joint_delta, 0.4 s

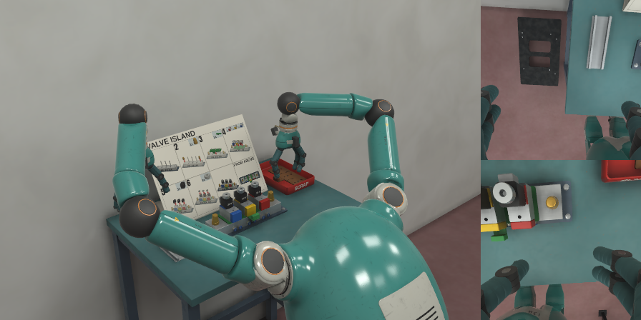R joints 159 75 -95 106 125 -97 154, 446 -170 180, 1 1 -100, -3 -100 -1, 68, tips 0 -43 146, 12 42 147, -12 42 147. L joints 169 86 -104 84 -61 115 -57, 470 346 261, 0 0 -100, 0 -100 0, 126, tips 0 75 145, 12 -74 147, -12 -74 147. Torso joints 322. Base. Camera -750 920 1007, 72 -54 -44, -61 -79 -3

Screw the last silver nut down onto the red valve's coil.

R497656601625544405531501t500500500i500501500m500501500 L501500500499500501500500 B500500500
